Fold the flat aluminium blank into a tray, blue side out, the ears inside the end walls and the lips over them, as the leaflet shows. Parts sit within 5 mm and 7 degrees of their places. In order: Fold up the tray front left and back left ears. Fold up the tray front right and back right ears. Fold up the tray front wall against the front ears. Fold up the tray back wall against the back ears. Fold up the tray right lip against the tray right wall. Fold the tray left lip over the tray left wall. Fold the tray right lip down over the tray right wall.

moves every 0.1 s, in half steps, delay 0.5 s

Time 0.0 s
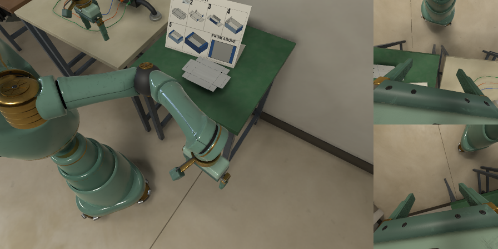C560 R502665304500600500425500566110e463629362 L397658452499600501424499566110e331591481

hold
R498504499 L500504500
R500514500e501514503 L500516500e501506498
R500530500e505526504 L500530500e503516499
R500542500e504538506 L500542500e504528502
R500548500e503544503 L500550500e505534502
R500546500e505542504 L498546499e505532504
R498540499e507538505 L498538499e503532503
R498540499e507540505 L498540499e503534503
R500540500e507540505 L500542500e505536504
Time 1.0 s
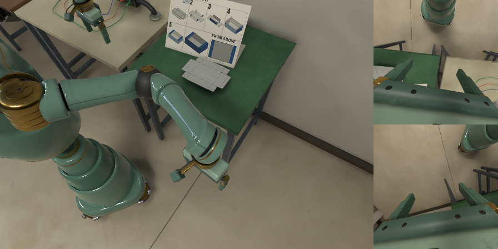C560 R502670304500600500425500566110e463632362 L397663452499600501424499566110e332593481

R500540500e507540505 L500542500e505536504
R498540499e507540505 L498540499e505534504
R498538499e508538506 L498536499e505532504
R498538499e508536506 L500536500e505532504
R500534500e510532507 L498534499e503528503
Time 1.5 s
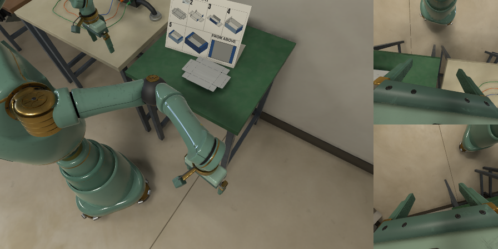C560 R502682304500600500425500566110e464643364 L397675453499600501424499565110e333602482

R500522500e510520507 L498522499e502518501
Le501504498
hold
hold
hold
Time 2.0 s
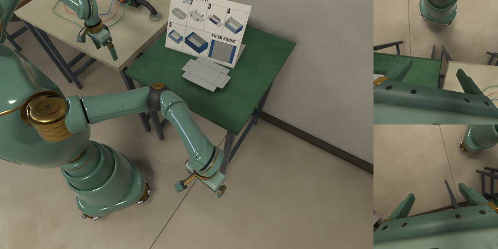C560 R502693304500600500425500566110e466654365 L397686453499600501424499565110e334612483

L500500500
hold
B502498500
B504494501
B507491502
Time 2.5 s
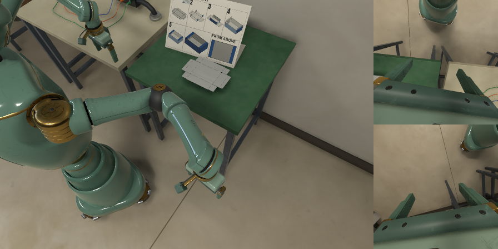C560 R502695304500600500425500566110e468656366 L397688452499600501424499566110e334613483

B510488503
B512484503
B514480503
B517477504
B520474505
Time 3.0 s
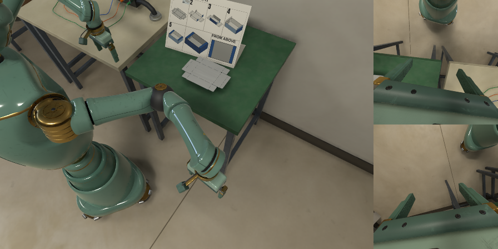C560 R504694304500600500425500566110e469656366 L399688452499600501424499565110e335613483

R500500500 B521472505
B523470506
B525467506
B526465506
B527464507
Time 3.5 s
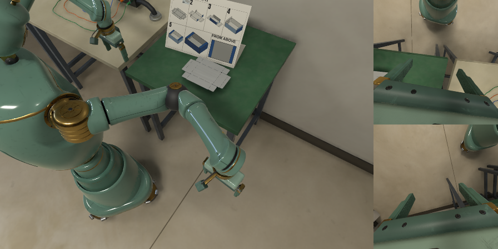C560 R518695305500600500424500565110e481656367 L410688452499600501423499564110e346613482

B528463507
B529462507
B529462507
B529462507
B528463507
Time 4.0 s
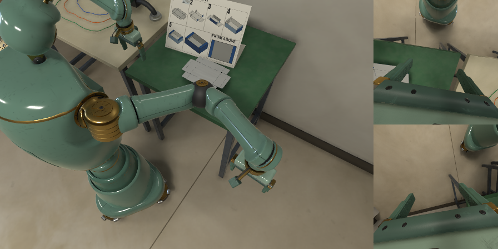C560 R541695308500600500423500563110e502656368 L430688453499600501422499563110e364613481

B528463507
B527464507
B526466507
B525468506
B523469505
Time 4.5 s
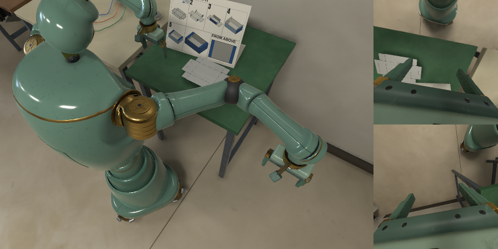C560 R568695312500600500421500561110e527656371 L454688454499600501420499561110e387613480

B521472505
B519475505
B517478504
B514481504
B512484503
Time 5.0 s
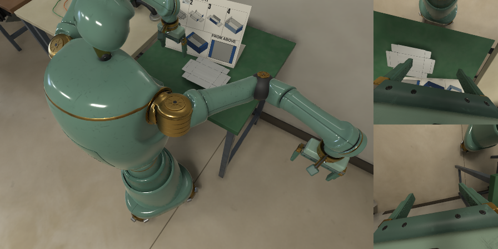C560 R593695316500600500419500559110e551656375 L475688455499600501419499559110e407613480

B509487502
B507491502
B504495501
hold
hold
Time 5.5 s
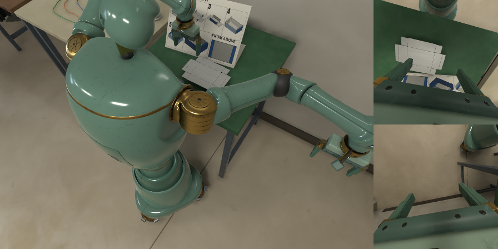C560 R609695320500600500418500558110e567656377 L489688456499600501418499557110e422613480

hold
hold
hold
E505500
E526501
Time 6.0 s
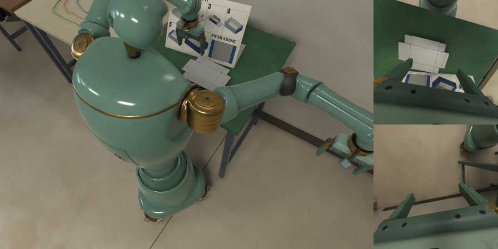C560 R613695320500600500418500558110e572656378 L492688457499600501418499557110e427613480

E556502
E581504
E589504
E574503
hold
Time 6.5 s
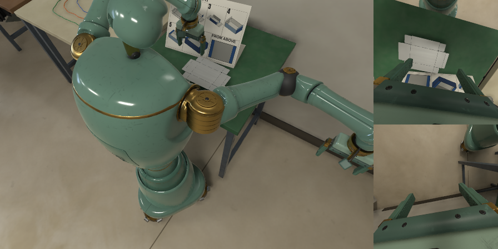C560 R613695320500600500418500558110e572656378 L492688456499600501418499557110e427613480

hold
hold
hold
hold
hold
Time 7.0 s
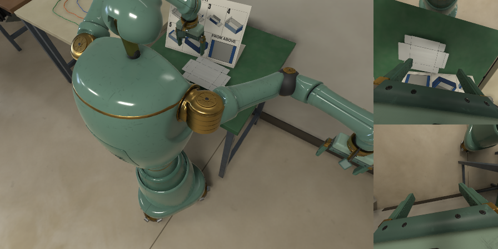C560 R613695320500600500418500558110e572656378 L492688456499600501418499557110e426613480

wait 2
R498496494498498501500
R496492483492496503500
R493486473486492505500e500518493
R489480464480490506500e501528487
R487472453474486508500e501530484
R487462446469482512500e501534480
R483452441463480516500e501540473
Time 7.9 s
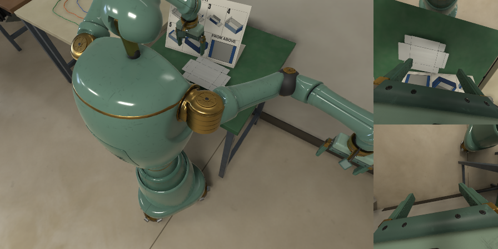C560 R613695320500600499418500557110e572656378 L492688457499600501418499557110e426613480

R481442440456478521500e498544470
R479428442451476527500e497548463
R480416450445474533500e496552456
R481406462441474538500e496554452
R484398480439476545500e492554447
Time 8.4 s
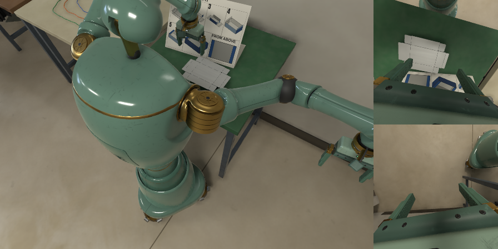C560 R610688309494598479412505547110e573662374 L492688457499600501418499557110e426614480

R487392499433480551500e489552439
R492392523429484556500e485550433
R494398551426488561500e481550428
R499414579422494566500e478546423
R501436604417500567500e475540418
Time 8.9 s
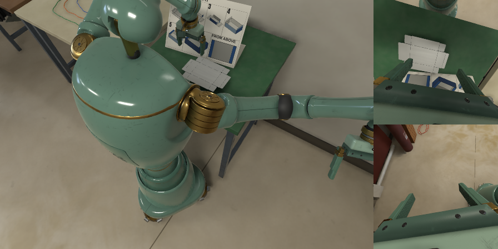C560 R606667296481573435403496524110e572675364 L492688456499600501418499557110e426614480

R499462628412508563500e472532415
R487480657398514542500e476520417
R467484691374508497500e485506433
R450490698367488459500e498494458
R447504683374472449500e505486479
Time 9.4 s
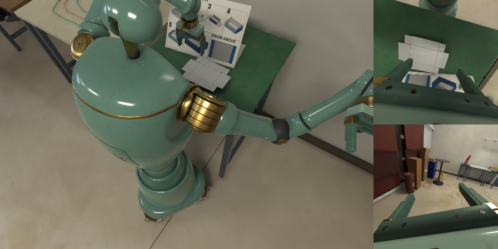C560 R604640306471503404412460525110e568688346 L492688456499600501418499557110e426614480

R451524671380464454500e509484489
R450548676377460459500e513482494
R428578701371468458500e521474502
R394586705394490445500e530462516
R366574676443508425500e534454528
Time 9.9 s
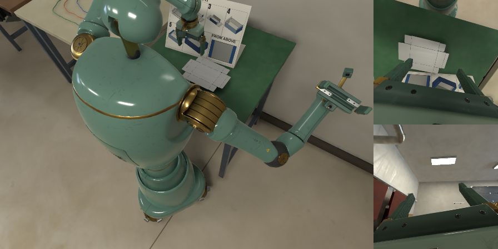C560 R598634350467419452421496562110e563692328 L492688456499600501418499557110e426614480

R357562634486514413500e536448531
R367564600510514405500e534444528
R385574573522508405500e530442523
R406580551528502407500e527442518
R427582536535498410500e524444513
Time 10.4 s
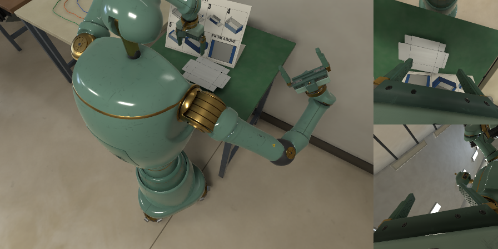C560 R579649401434431529427569499110e567686329 L493688456499600501418499557110e427613480

R448580524538492415500e518446509
R465576512539486419500e516448506
R480570506538484425500e514450503
R491562501538480432500e512454499
R501554497535478439500e509456499
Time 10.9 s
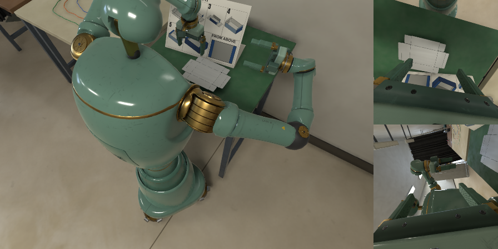C560 R546668426406497535501599511110e575673338 L492688456499600501418499557110e427613480

R505546497533478446500e507464495
R508536494530476452500e505466497
R510530493526478457500e503474493
R510524493524480464500e502478492
R508520494520482469500e502476496
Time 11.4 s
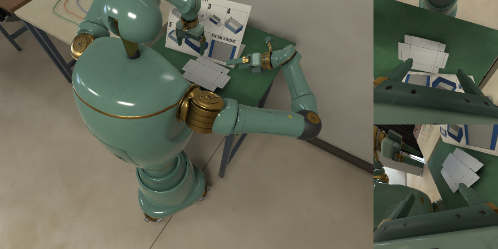C560 R537688430419549532559565548110e580660339 L492688457499600501418499557110e427614480

R507514495516484474500e502478496
R505510497514486481500e501488497
R504508495508490487500e501490497
R502504496506494491500
hold
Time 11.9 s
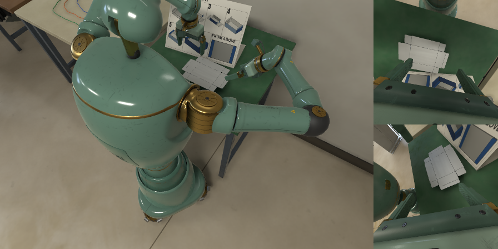C560 R539699428438571535565520574110e581652337 L492688457499600501418499557110e426613480

hold
hold
R496502505 L498504501497494499500
R491506508500500500495 L497510502492488498500
R486506512 L496514505489486498500
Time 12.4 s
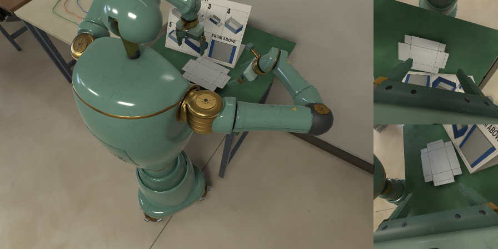C560 R540702427447576536558501582110e581648336 L492688456499600501418499557110e426614480

R485506513500500500495 L495516506489484498500
R483506514 L493516505486482497500
R481508515500500500496 L493518505486482497500
R481508515 L493520507486480497500
R481508515500500500496 L493520507485478496500
R481508518 L493520507483476497500
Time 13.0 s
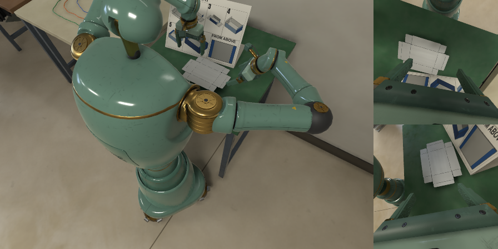C560 R538703429447576537557501582105e581649338 L492690457500600496414502551110e425616481

R479508519500500500495 L494522509483476497500
R478510520 L494522509482476495500
R478510520500500500495 L494522509481474496500
R476510522 L494522509481474496500
R476510522500500500495 L494522509481474496500
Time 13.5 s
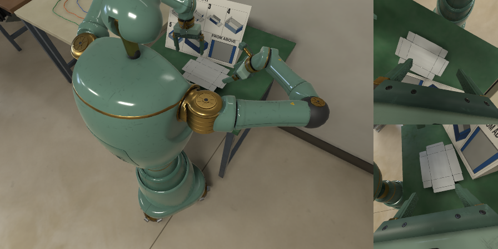C560 R534705433447577536557501582093e581650344 L490695459504598483406510534110e419621485

R476510522 L494522509481472496500
R476510522502500499495 L494522509481472496500
R476510522 L494522512479472495500
R476512522500500500495 L495524513479472495500
R477512523 L496524512481472496500
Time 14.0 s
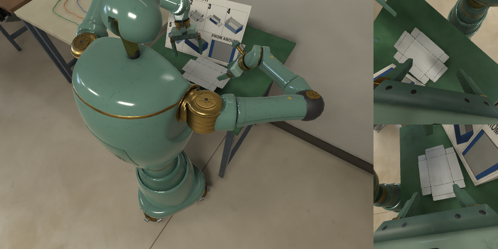C560 R528708439447577536557501582083e580652352 L489701461513594468402516508110e412629488

R477512523500500500495 L496524512481472496500
R476510522 L496524512481472496500
R475510520500500500495 L495522513481474496500
R478508520 L495522513482474495500
R478508520502502499495 L496522512482474495500
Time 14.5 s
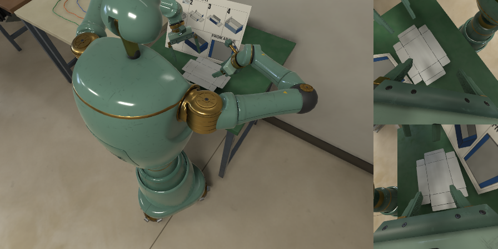C560 R521711445447577536557501582068e579655360 L487708465527586456404519479110e403638490

R479508519 L497520509482474495500
R481510518500500500496 L495518511483476497500
R481510518 L495518511483478497500
R480510516500500500497 L495518511483478497500
R481508515 L497518509485478496500
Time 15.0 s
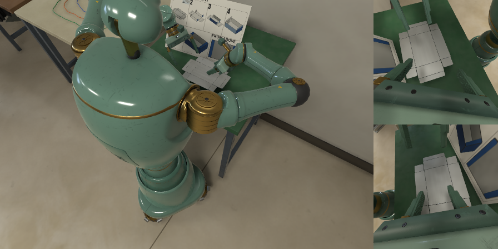C560 R515714451447577535557502582058e576657368 L486714468541576450414516452110e396647489

R483506514500500500497 L497516509486480497500e479530490
R486506515 L495516511486482497500
R485508513500500500497 L497514509489482498500
R486506512 L497512509489484498500e482526491
R488504511 L497510507491486497500e483526490
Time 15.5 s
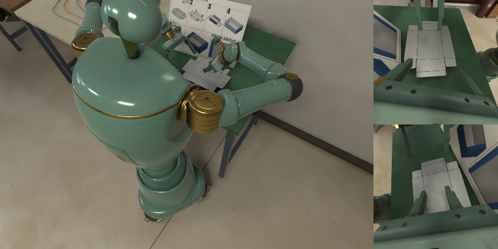C560 R510717456447577536557501582046e573659374 L485720471555566449427508432110e389654488

Le491516494
R497500499
hold
hold
hold
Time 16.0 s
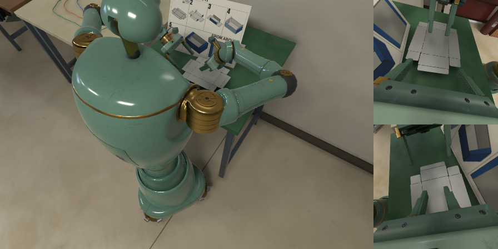C560 R506719460447577536557501582040e570661379 L485724474565559452440501420110e385661486

hold
hold
R499498498 L501498497
hold
hold
hold
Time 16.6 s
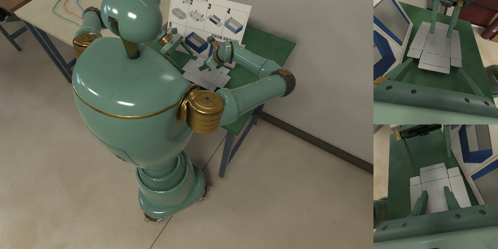C560 R505720461447577536557501582040e570661380 L484725474567558453442500418110e383663485

R494506502502500499500 L503504501
R488512504 L506510501498500501500
R486518505 L504516499
R487518506 L505518497
R490518507 L505518494e504520495
R492516506 L504516495e503522493
R494514502 L502516496
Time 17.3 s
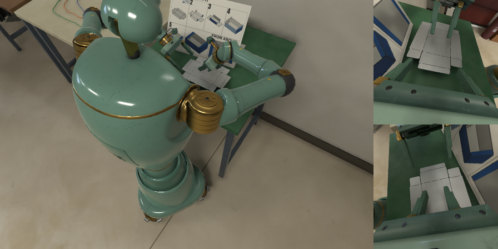C560 R504721461447577536557501582040e569661381 L485725474567558453442500418110e383663485

R497512502 L507514495
R498510501 L508512494
R499506498 L508510494
R499504498 L507508493
R499504498 L507506493
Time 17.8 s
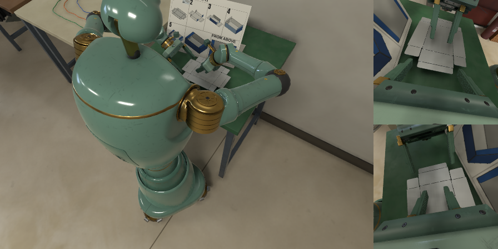C560 R501725463447577536557501582040e567664383 L486730474566558452442499418110e385668484

R499506498 L508502494
L508502494
R499508498 L505500494
R499510498 L504500495
hold
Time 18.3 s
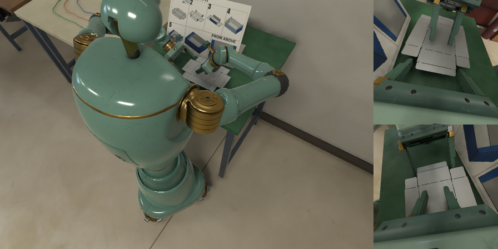C560 R501727463447577536557500582040e566665384 L488733472566558452442499418110e388670484

hold
hold
hold
hold
L499500503
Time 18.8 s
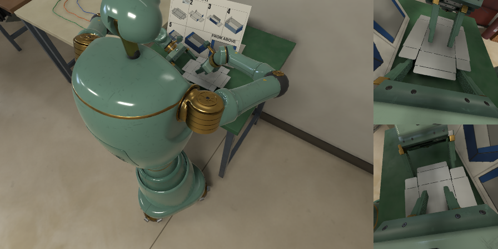C560 R501727463447576537557500582040e566666383 L490734471566558452442499418110e389670484

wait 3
R499512498 L500498500
R499514498 L502496499
R497516499
R497518499 L501496502
L501494502
L500490500
L500486500
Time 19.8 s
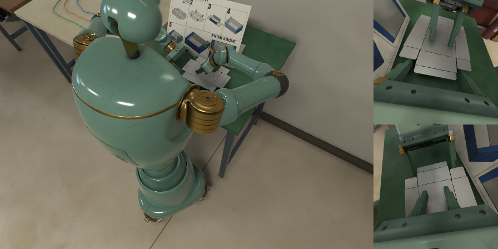C560 R501727463447576537557500582040e566666383 L490734471566558452442499418110e389670484

L502484499
L503484498
L504484499
L506484498
L506486498
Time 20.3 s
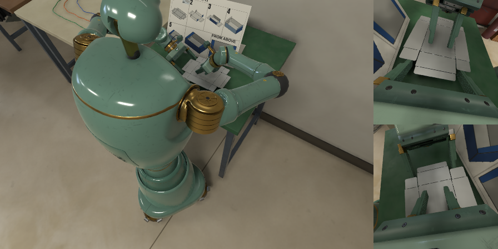C560 R501727463447576537557500582040e566666383 L490733471566558453442499418110e389670484

L506488498
L506488498
L506488498
L506488498
hold
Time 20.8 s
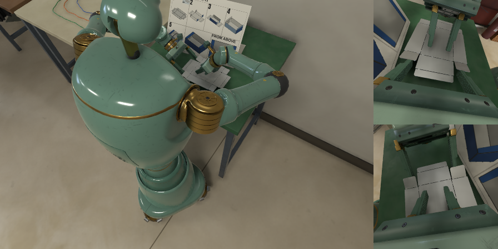C560 R501727463447576537557500582040e566666383 L490730471566558453442499418110e389668485

hold
hold
L506490498
L508488497
L509488496
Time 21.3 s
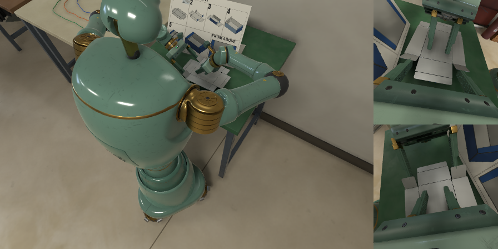C560 R501727463447576537557500582040e566666383 L491729470566558453442499418110e389667485

L510488493
L512490492
L513492491
L513492491
L513494491
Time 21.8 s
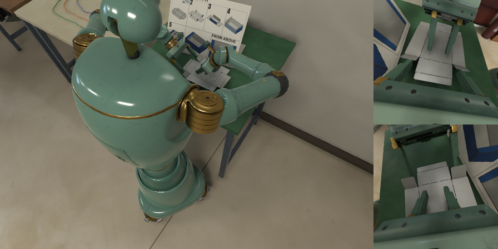C560 R501727463447576537557500582040e566666383 L492728470566559453442499418110e390667485

L513496491
L513498491
L513498491
L515498490
L515498490
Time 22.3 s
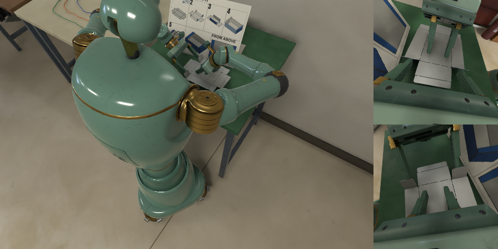C560 R501727463447576537557500582040e566666383 L493726469566558453443499418110e390666485

L513500491
hold
hold
hold
L508500494
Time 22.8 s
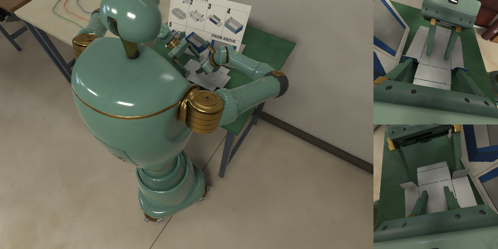C560 R501727463447576537557500582040e566666383 L494726468566558453443499418110e392666486

L510500493
L510502493
L510502493
hold
hold
hold
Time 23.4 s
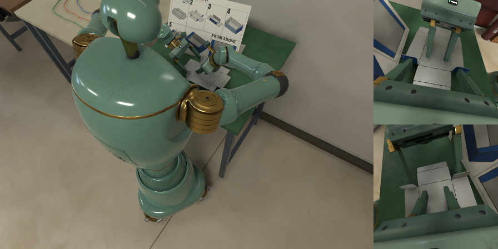C560 R501727463447576537557500582040e566666383 L495726468566558453442499418110e392666486

L503500498
L498498501
L493494505
L489492508
hold
hold
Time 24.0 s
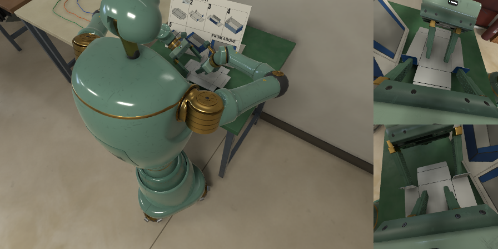C560 R501727463447576537557500582040e566666383 L496726467566558453442499418110e393666486

hold
L498500501
L498498501
L500488500502500503500
L502478499505500507500
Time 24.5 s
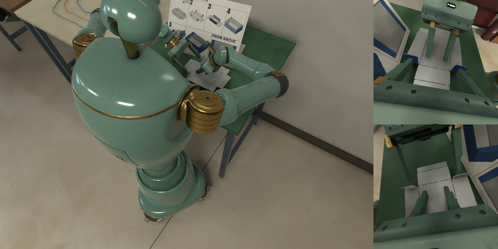C560 R501727463447576537557500582040e566666383 L494725468566558452442499418110e391666486

L506474498507500510500
L509478496508500511500
L516486491508500511500
L520492486507500510500
L519500489507500510500
L518506490506500508500
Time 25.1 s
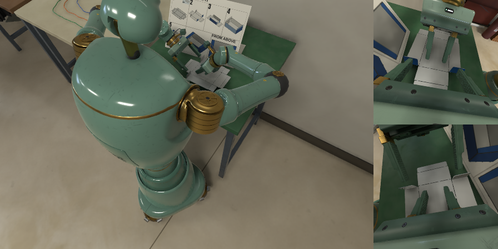C560 R501727463447576537557500582040e566666383 L494721468565561454442499418110e391663486

L514512493
L509514496501500502500
L504512499e510500500
L501508502e506498501
Re496500505 L497506502
